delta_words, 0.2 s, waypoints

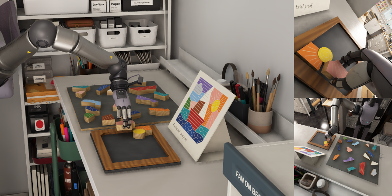R -74 619 1558, 0 100 0, 19 0 -98, 33, tips 13 16 105, 20 62 105, 5 61 106, -8 36 47. Base. Camera 675, 0 32 95, 100 0 0

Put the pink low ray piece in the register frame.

R right 4 down 12 near 2 close 14t500512498i499494498m500494498r500501499 B500500500
